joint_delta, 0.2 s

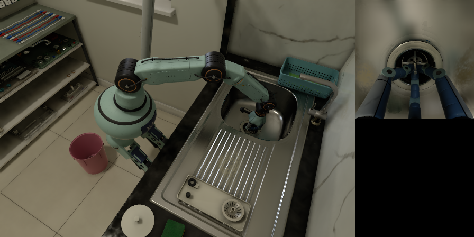R joints -25 64 57 0 53 -35, 527 289 645, -10 3 -99, 50 87 -2, 0, tips 0 -9 146, 7 7 146, -3 2 145. Torso joints 182. Base. Camera 548 -624 1714, -31 56 -77, 88 47 -1

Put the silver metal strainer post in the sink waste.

R500501500499500500504t500497500i504501500m497501500 B500500500
